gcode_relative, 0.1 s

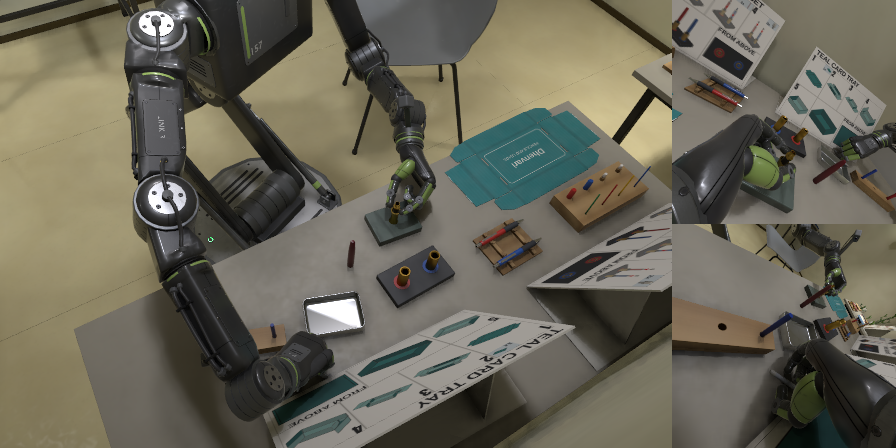R 530 -436 740, 17 4 -98, -19 98 0, 8, tips 17 31 106, 18 64 107, 7 44 74, -10 40 66, -21 39 60. L 483 -78 808, 1 -95 -31, -100 0 0, 7, tips 15 -31 124, 15 -62 126, 6 -44 74, -10 -40 66, -21 -39 59. Base. Camera 714 -633 1640, -31 45 -84, 80 60 3

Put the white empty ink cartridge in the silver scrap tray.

T1 G91 G1 X0.0 Y-0.1 Z-0.7 A0.0 B0.0 C0.0 S8.5
T2 G91 G1 X0.0 Y0.0 Z0.0 A0.0 B0.0 C0.0 S6.8
